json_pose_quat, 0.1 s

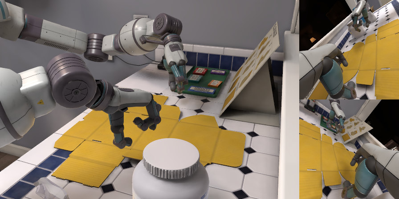R 855 -9 90, 17 20 -97, 44 86 25, 35, tips 23 20 139, 23 96 141, 8 54 93. L 825 319 82, 20 -17 -97, -58 77 -25, 35, tips 23 -20 140, 23 -96 141, 8 -54 93. Base. Camera 1149 -580 474, -39 82 -41, 90 43 0
{"right": {"position": [0.855, -0.009, 0.090], "rotation": [0.059, 0.233, 0.964, 0.117], "gripper": 0.035, "thumb": [0.023, 0.020, 0.139], "index": [0.023, 0.096, 0.141], "middle": [0.008, 0.054, 0.093]}, "left": {"position": [0.825, 0.319, 0.082], "rotation": [0.069, -0.319, 0.938, -0.112], "gripper": 0.035, "thumb": [0.023, -0.020, 0.140], "index": [0.023, -0.096, 0.141], "middle": [0.008, -0.054, 0.093]}, "base": [0.000, 0.000, 0.000]}

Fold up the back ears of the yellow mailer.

{"right": {"position": [0.855, -0.008, 0.057], "rotation": [0.063, 0.235, 0.963, 0.120], "thumb": [0.024, 0.020, 0.140], "middle": [0.008, 0.055, 0.093]}, "left": {"position": [0.824, 0.318, 0.056], "rotation": [0.073, -0.320, 0.938, -0.112]}}
